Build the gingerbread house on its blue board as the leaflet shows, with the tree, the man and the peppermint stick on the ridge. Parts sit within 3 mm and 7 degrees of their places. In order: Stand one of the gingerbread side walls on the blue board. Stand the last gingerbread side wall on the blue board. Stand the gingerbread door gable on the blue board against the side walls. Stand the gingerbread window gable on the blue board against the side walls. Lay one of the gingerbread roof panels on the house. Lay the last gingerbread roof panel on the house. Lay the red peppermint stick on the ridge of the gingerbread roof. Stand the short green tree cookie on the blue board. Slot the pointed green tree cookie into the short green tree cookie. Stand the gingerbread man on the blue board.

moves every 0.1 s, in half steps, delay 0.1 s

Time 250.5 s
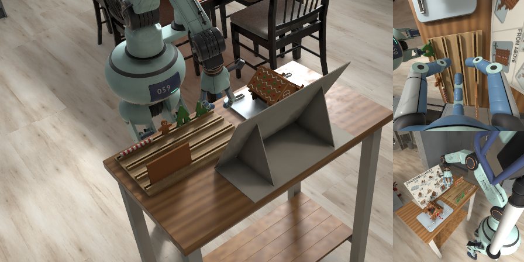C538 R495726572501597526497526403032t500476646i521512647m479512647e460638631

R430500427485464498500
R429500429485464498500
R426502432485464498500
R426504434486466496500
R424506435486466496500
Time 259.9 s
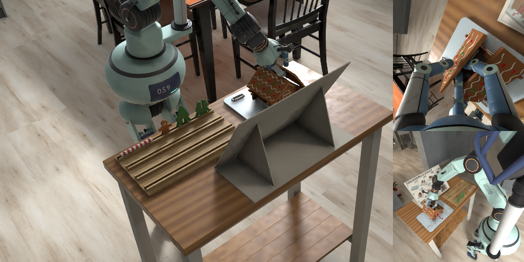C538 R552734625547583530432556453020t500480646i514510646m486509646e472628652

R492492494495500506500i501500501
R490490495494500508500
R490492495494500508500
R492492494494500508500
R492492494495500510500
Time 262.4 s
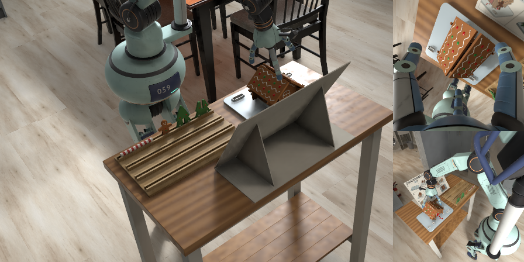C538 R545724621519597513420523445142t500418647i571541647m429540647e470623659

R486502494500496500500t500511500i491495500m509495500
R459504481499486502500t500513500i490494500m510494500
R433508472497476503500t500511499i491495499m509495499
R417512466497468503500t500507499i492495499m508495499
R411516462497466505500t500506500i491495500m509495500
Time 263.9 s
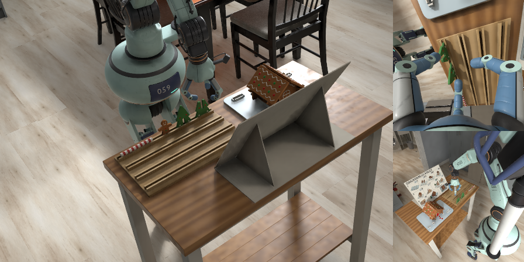C538 R480734592502599511489511401053t500458644i526515634m474515633e451620650

R408514459494464502500t500512489i497498499m503498499
R408512459492464502500t500511493m502499500
R408512459492462502500t500506499i495497498m505498498
R408512459494462500500t500494504i499500500m501500500
R408514459494464500500t500497499
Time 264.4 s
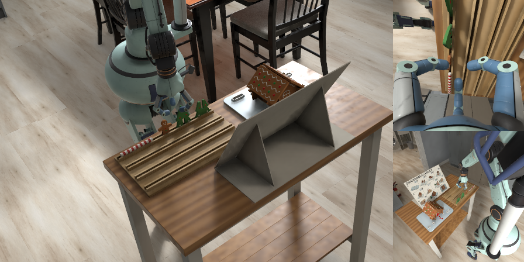C538 R457737582499600506521506402037t500471635i522512632m478513632e445621646

R406516457494464500500t500501497
R408516459494464500500t500505496
R411524460494466500500
R423534465496470499500t500502499
R440542474496476499500t500502500
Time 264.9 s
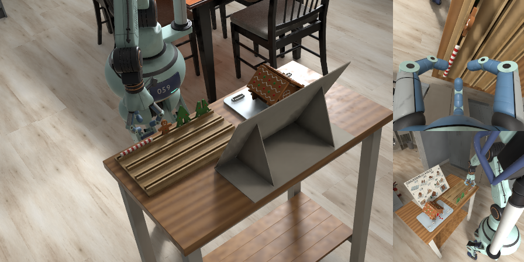C538 R433743571500600501551501414038t500472632i523513632m477513632e437625639

R470546484498488501500
R491538492
R499520498
R500504500498500501500
hold
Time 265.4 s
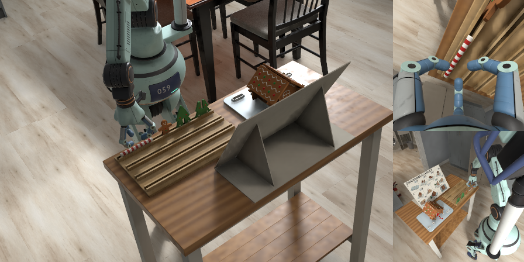C538 R427752567500600501558501418037t500473632i523513632m477513632e433630631

hold
R502520499
R500538500
R500542500
R500532500
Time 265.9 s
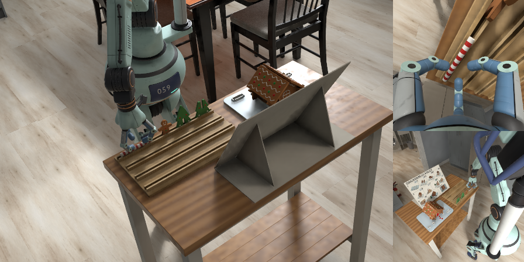C538 R427756567500600500558500418037t500473632i523513632m477513632e433632629

R501518502
hold
hold
hold
Rt500505500i496497500m504497500
hold
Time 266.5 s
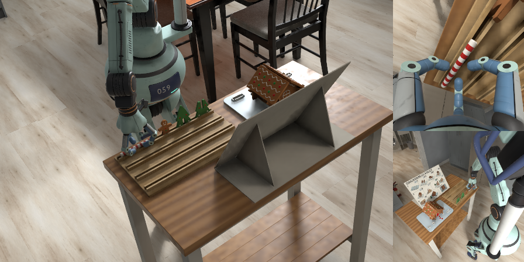C538 R427760568500600500558500418037t500474632i523513632m477513632e433634627

Ri496497500m504497500
Rt500503500i496498500m504498500
Ri496498500m504498500
Rt500503500i496498500m504498500
Rt500504500i496498500m504498500
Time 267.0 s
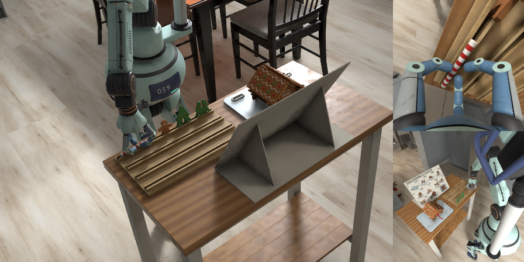C538 R427760568500600500558500418023t500480632i516509633m484509633e433634627

Rt500504500i496498500m504498500
Rt500504500i496498500m504498500
Rt500499500i496497500m504497500
Ri496497500m504497500
Ri496497500m505497500
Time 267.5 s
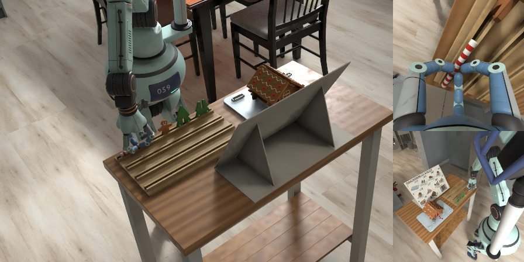C538 R427760567500600500558500418012t500482633i510506633m490506633e433634627

R500496500i495497500m505497500
R500490500i495497500m505497500
R499484498t500502500i499499499m501499499
R499482498t500505498i496498496m504498496
R500486500t500507497i494497494m507497494
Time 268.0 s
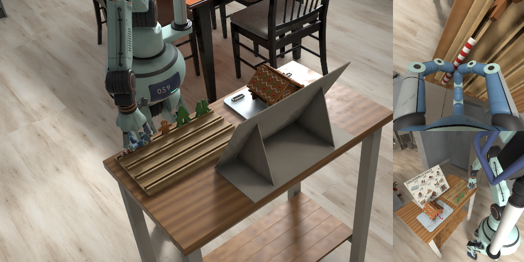C538 R427757567500600500558500418006t500483633i507503633m493503633e433633628

Rt500505500i497499500m503499500
Rt500504501
Rt500503502
Rt500504501m503500499
Rt500490501i511507498m489508498
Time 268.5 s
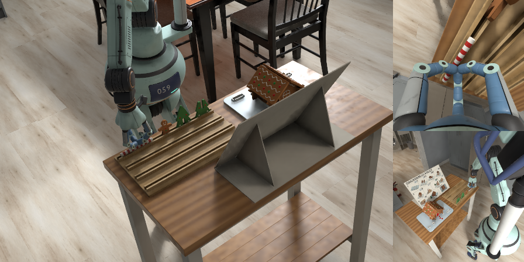C538 R427756567500600500558500418000t500490633i507503634m493503634e433632629

Rt500484501i516510499m484510499
Rt500484500i515509499m485509499
hold
hold
Rt500500499m498501500
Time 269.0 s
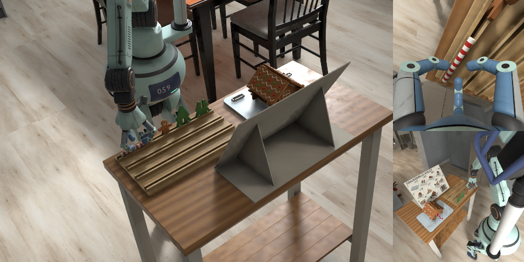C538 R427756567500600500558500418037t500473633i523513632m477513632e433632629

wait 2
R500504500
R498514501
R498522501500498500500
R498522501
R500516500
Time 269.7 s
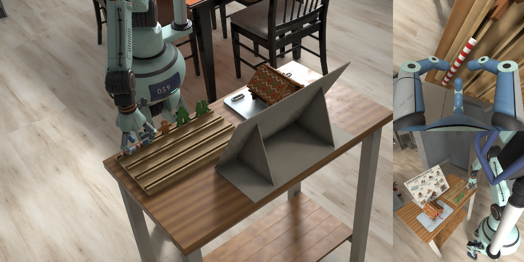C538 R427759567500600500558500419037t500473633i523513632m477513633e433634628

R500508500
hold
hold
Rt500506500i496498500m504498500
hold
Ri496498500m504498500
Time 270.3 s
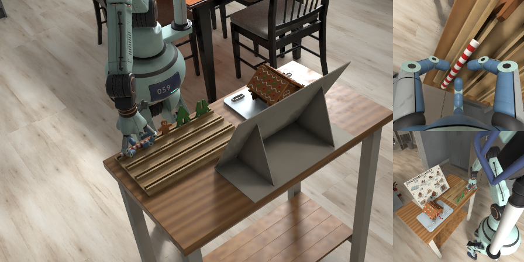C538 R427761567500600500559500419035t500475633i522513632m477513633e433635627

Rt500503500i496498500m504498500
Ri496498500m504498500
Rt500503500i496498500m504497500
Rt500503500i496497500m504497500
Rt500504500i496497500m504497500
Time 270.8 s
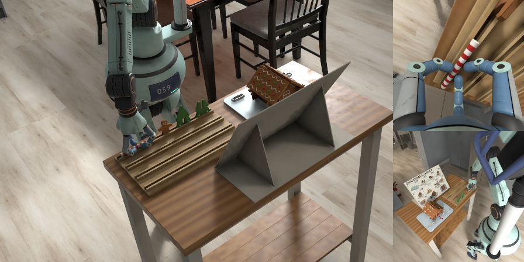C538 R427761567500600500559500419021t500482633i516509633m484509633e433635627

Rt500499500i496497500m505498500
Ri495498500m505498500
R500498500i495498500m505498500
R500492500i495497500m504497500
R499486498i495497500m504497500
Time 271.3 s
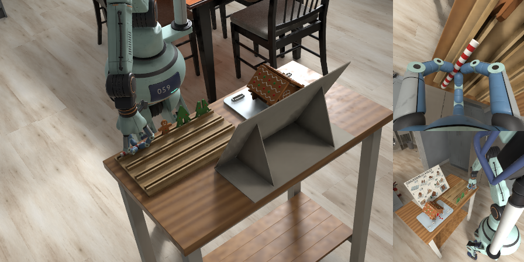C538 R427761567500600500559500419012t500481633i510506633m490506633e433635627

R499482498i495497500m505497500
R500484500t500502499i498499498m502499498
R500490500t500505498i496497496m505498496
Rt500506500i497498499m503499499
Rt500505501i497499500
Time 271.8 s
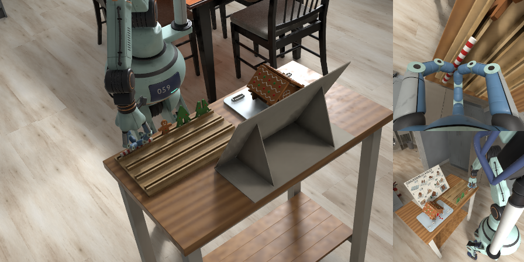C538 R426757567500600500559500419004t500484631i507503633m493503632e433633629

Rt500504501
Rt500497500i507505499m493506499
Rt500485500i516510499m485510499
Ri516510499m484510499
hold
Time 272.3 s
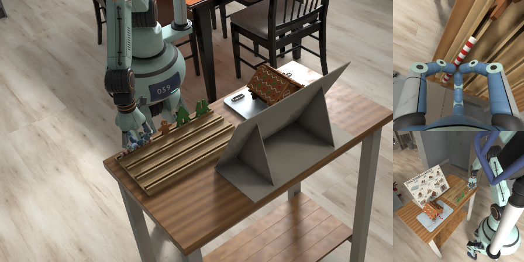C538 R426757567500600500559500419015t500483633i512507633m488507633e433633629

hold
hold
hold
hold
hold
R502508501
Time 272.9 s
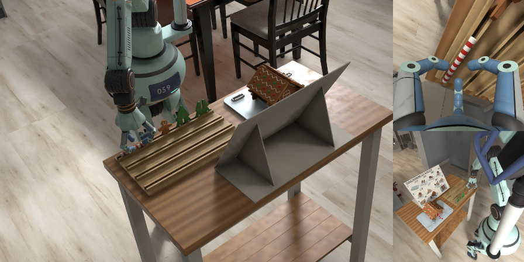C538 R426757567500600500559500419038t500473633i523513633m477513632e433633629

R502514501
R502516499
R500516500
R500510500
R500504500
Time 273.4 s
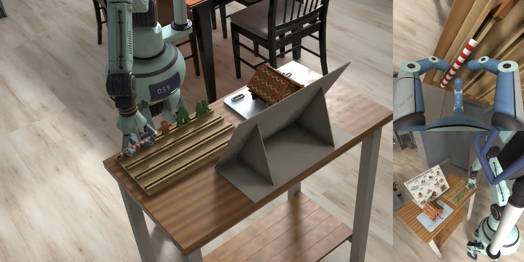C538 R427760567500600500559500419038t500473633i523513633m477513632e433634627

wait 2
Rt500506500i496498500m504498500
hold
Rt500505500i496498500m504498500
Rt500503500i496497500m504498500
Rt500502500i496497500m504498500
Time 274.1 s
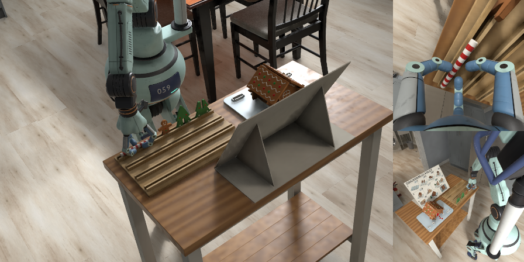C538 R427760567500600500559500419028t500479633i519511633m480511632e433635627

Rt500503500i496497500m504498500
Rt500503500i495498500m504497500
Rt500504500i495498500m504497500
Rt500499500i495498500m504497500
Ri495497500m504498500
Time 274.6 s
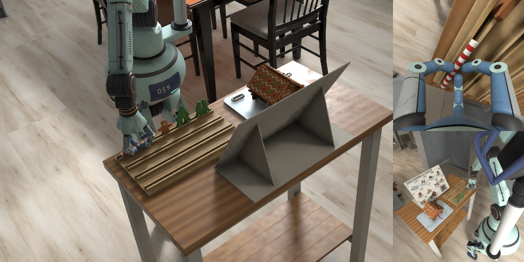C538 R427760567500600500559500419016t500483633i513507633m486508633e433635627

Ri495497500m504498500
Ri495497500m504498500
Ri495497500m504498500
Rm505498500
Ri497497499m505497500
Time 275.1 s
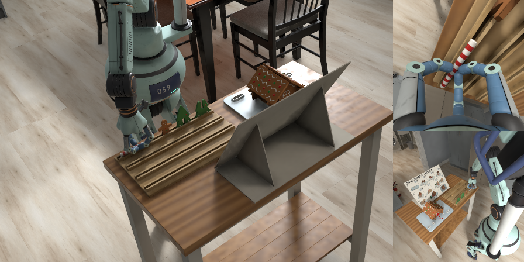C538 R427760567500600500559500419009t500481633i506505634m492505633e433635627

Rt500503499i498498497m502499498
Rt500505498i495496495m504498496
Rt500506498i493496494m505497495
Rt500505497
hold
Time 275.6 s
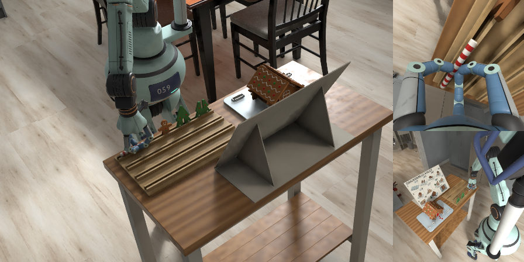C538 R427760567500600500559500419007t500482633i506505634m493505633e433635627

R500496500
R500492500
R501488502
R501488502
hold
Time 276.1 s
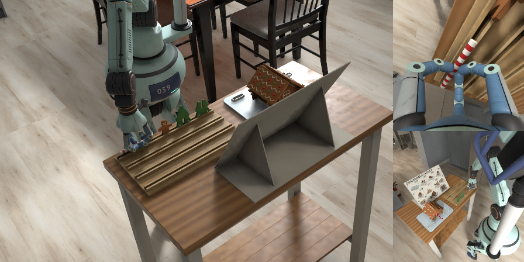C538 R427758568500600500559500419007t500482633i506505633m494505633e433633628

hold
hold
R499478498
R500454500
R508432506500498500500
R520422513500492500500
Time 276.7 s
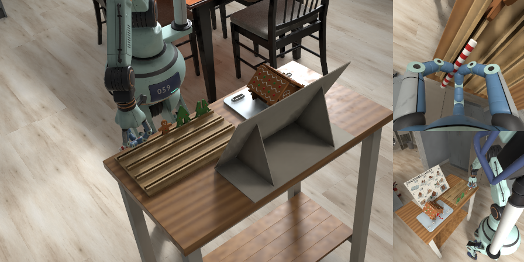C538 R427753567500600500559500419007t500482633i506505633m494505633e433631631

R547426524500484500500
R572438533502474499500
R588458536502468501500
R592478537500466500500
R597486540500464500500
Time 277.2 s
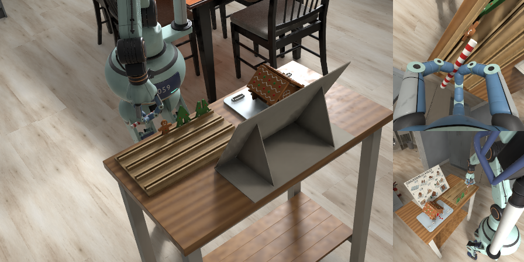C538 R441736574499600500572500431007t500482633i506505633m494505633e439621644

R599488544502464499500
R600490547502464499500
R600492547501464498500
R602492547501462498500
R601496545500464500500
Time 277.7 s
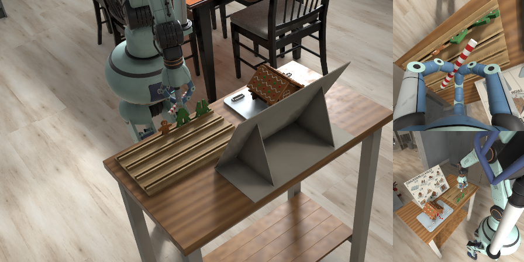C538 R468733586499600500591501459007t500482633i506505633m494505633e447618653

R597498544500464500500
R592498543501464498500
R595498545501464498500
R600498547501464498500
R601494545501464498500
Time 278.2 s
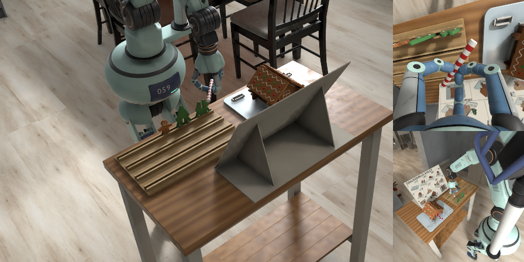C538 R495732599499600499600501493007t500482633i506505633m494505633e455618657

R601490543500464500500
R601488545500464500500
R600490547501464498500
R605492546501464498500
R604496542501464498500
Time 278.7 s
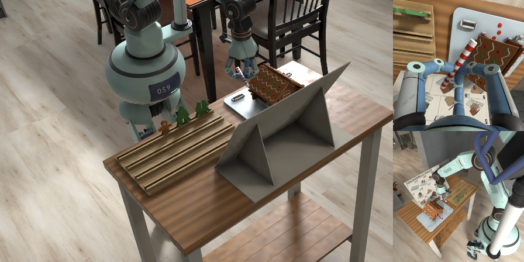C538 R522729612499600499596501526007t500482633i506505633m494505633e465621660

R597494540499466498500
R584494537499470498500
R559508528501478498500
R532524516502488499500
R514520506
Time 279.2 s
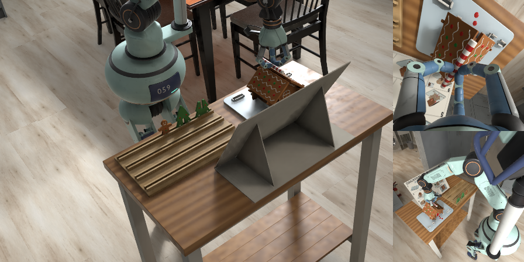C538 R545729622500600499585500553007t500482633i506505633m494505633e478627661

R504506501499498498500
hold
hold
R501510502
R503520503
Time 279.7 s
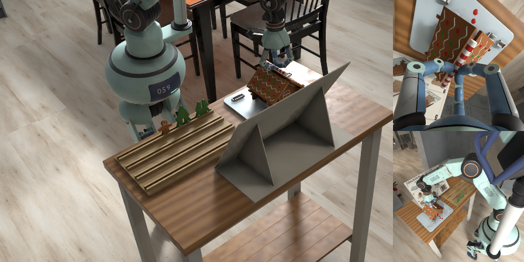C538 R547731623500600499584500555007t500482633i506505633m494505633e479628660

R503520503
R500514500
R500508500
hold
R500500500
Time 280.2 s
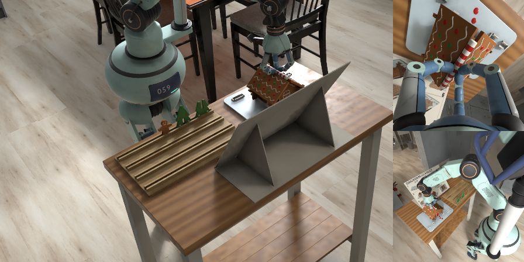C538 R548735623500600499584500555007t500482633i506505633m494505633e481630660

hold
hold
Rt500502498i499498496m500499497
Rt500498499i508503498m492504499
Rt500495500i514507499m487507500
Rt500494501i515507501m487507501
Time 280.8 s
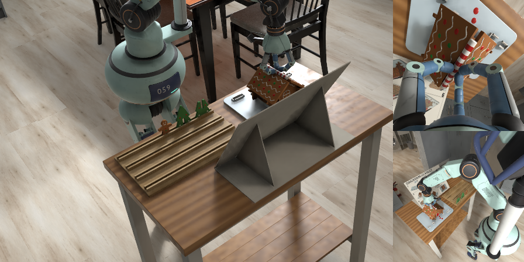C538 R548735623500600499584500555012t500481632i509506631m490507631e481630660

Rt500496501i509505501m492504501
hold
hold
R500498500
R499488498
R499474498
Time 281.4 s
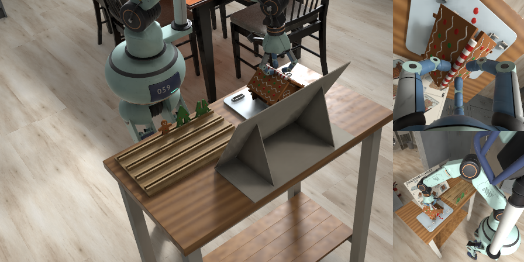C538 R548735623500600499584500555032t500476633i521512632m480512632e481630660

R499466498
R502468499
R502480499
hold
hold
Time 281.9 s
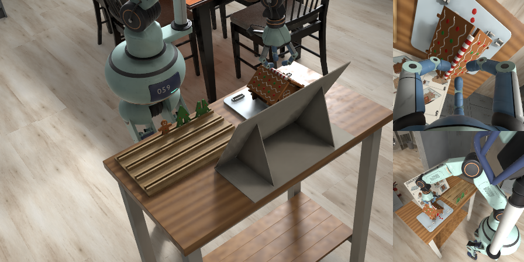C538 R548728623501600499584500555032t500476633i521512632m480512632e479628661

hold
Rt500498502i502501502m498501502
Rt500487510i512507511m487507511
Rt500466515i531518516m469518516
Rt500453512i541523512m459523512
Rt500458503i536521503m464521503
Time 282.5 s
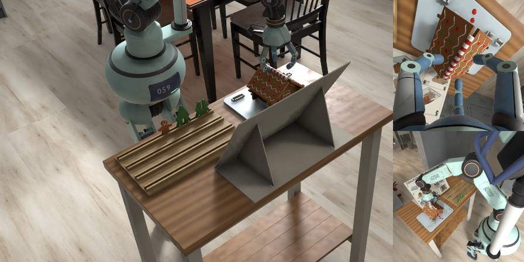C538 R548728623500600499584500555081t500451647i542524647m458524647e479628661

Ri522513498m478513498
hold
hold
hold
R500480500t500512500i489494500m511494500
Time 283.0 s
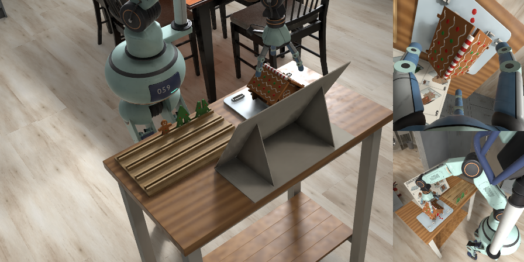C538 R548728623500600499584500555142t500418647i571541647m429541647e479628661

R496460501500502500500
R480460496499512498500t500510499i492495499m508495499
R464470490498524499500t500506499i493495499m507495499
R453490489498532499500t500505499i492495499m509495499
R451504490498534499500t500505500i491495500m509495500
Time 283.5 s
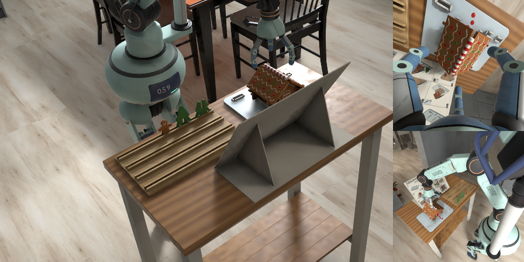C538 R542720622502600498590500544117t500433647i557533647m443533647e473624663

R448512488496536499500t500506500i490494500m510494500
R445514489496536501500t500508500i490494500m510494500
R443512490496536501500t500508500i490494500m510494500
R445512489496536499500t500508500i490494500m510494500
R445512489496536499500t500508500i490494500m510494500
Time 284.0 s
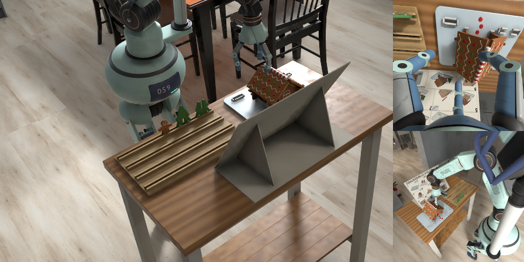C538 R526724618501600494600499508084t500445646i541523647m459523647e464618665

R445510489496536501500t500508500i489494500m510494500
R442510488497536503500t500509500i489494500m511494500
R444510486496536501500t500512500i489494500m511494500
R444510486496536501500t500512500i489494500m511494500
R446510487497536503500t500512500i495497500m505497500
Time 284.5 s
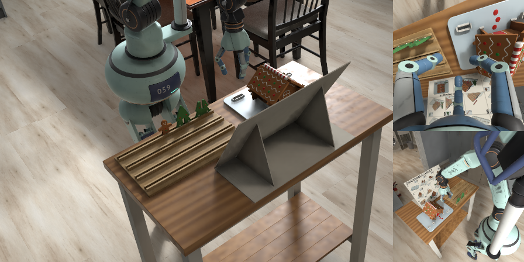C538 R512726615498600491597499478052t500459647i527515647m473515647e458615666

R448510488497536503500t500512500i496498500m504498500
R448510486497536503500m501499499
R448510486497536503500t500502499i493496498m507496498
R448510486497536503500t500504500i499499500m501499500
R448512486497534503500t500503499i497498498m503498499
